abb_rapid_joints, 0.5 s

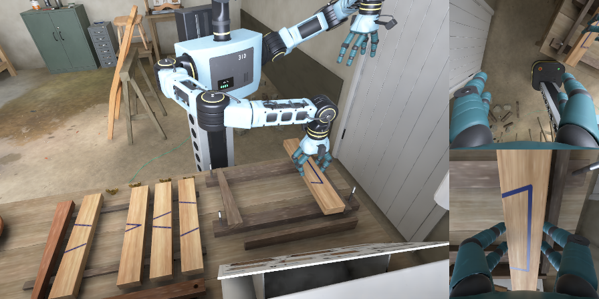R joints 86 4 -92 67 87 -87 -3, 506 36 98, 0 0 -100, 39 92 0, 51, tips 19 -33 130, 19 34 131, -19 34 131, -19 -33 131. L joints 140 68 -106 102 -64 116 -52, 390 338 371, 0 0 -100, 0 -100 0, 112, tips 19 66 131, 19 -66 131, -19 -66 131, -19 66 131. Torso joints 579. Base. Camera 880 -508 676, -68 40 -62, 54 84 -6
T_ROB_R: MoveAbsJ [86.4,3.6,-91.8,67.5,87.4,-86.6,-3.2], vmax, fine, tool0;
T_ROB_R: g_MoveTo 50.9;
T_ROB_R: Set_thumb [18.6,-33.0,130.4];
T_ROB_R: Set_index [18.6,34.1,131.4];
T_ROB_R: Set_middle [-18.6,33.8,131.3];
T_ROB_R: Set_ring [-18.6,-33.4,130.9];
T_ROB_L: MoveAbsJ [140.0,68.1,-105.9,102.4,-64.5,115.7,-52.4], vmax, fine, tool0;
T_ROB_L: g_MoveTo 111.7;
T_ROB_L: Set_thumb [18.6,66.1,131.0];
T_ROB_L: Set_index [18.6,-66.1,131.0];
T_ROB_L: Set_middle [-18.6,-66.1,131.0];
T_ROB_L: Set_ring [-18.6,66.1,131.0];
Set_torso [578.9];
Set_base [0.0,0.0,0.0];

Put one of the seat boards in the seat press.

T_ROB_R: MoveAbsJ [82.2,2.6,-93.5,64.3,84.5,-82.9,-4.9], vmax, fine, tool0;
T_ROB_R: g_MoveTo 36.2;
T_ROB_R: Set_thumb [18.6,-2.7,120.0];
T_ROB_R: Set_index [18.6,-11.4,111.4];
T_ROB_R: Set_middle [-18.6,-11.5,111.3];
T_ROB_R: Set_ring [-18.6,11.1,111.3];
Set_base [0.2,0.0,0.0];
